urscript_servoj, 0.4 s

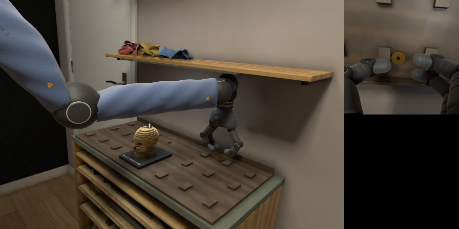R joints 31 15 32 64 -36 -97 -74, 825 -645 47, 2 0 -100, 26 97 0, 36, tips 0 -30 158, 15 29 160, -15 28 160. Torso joints 947. Base. Camera -22 -901 441, 84 47 -28, 50 -87 4
servoj([0.5359, 0.2602, 0.5584, 1.1144, -0.6268, -1.6992, -1.2971])
rq_move(195)
set_thumb([0.000, -0.030, 0.158])
set_index([0.015, 0.029, 0.160])
set_middle([-0.015, 0.028, 0.160])
set_torso([0.947])
set_base([0.000, 0.000, 0.0000])

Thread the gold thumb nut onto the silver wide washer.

servoj([0.5238, 0.2728, 0.5523, 1.0910, -0.6260, -1.6666, -1.2973])
rq_move(194)
set_thumb([0.000, -0.030, 0.159])
set_middle([-0.015, 0.029, 0.160])
